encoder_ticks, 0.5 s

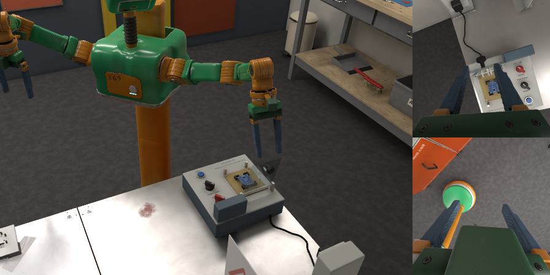R joints 137 49 -106 79 -63 115 -148, 347 -252 284, 0 0 -100, 0 -100 0, 80. L joints 142 70 -109 46 -106 102 0, 334 546 266, 26 26 -93, 54 -84 -9, 46. Torso joints 685. Camera 1234 626 986, -76 -22 -61, -31 95 4
3611,2600,841,2950,1334,3359,370,80,3661,2845,807,2574,840,3206,2044,46,685

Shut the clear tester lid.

3611,2600,841,2950,1335,3360,369,80,3615,2828,814,2522,850,3165,2167,46,685
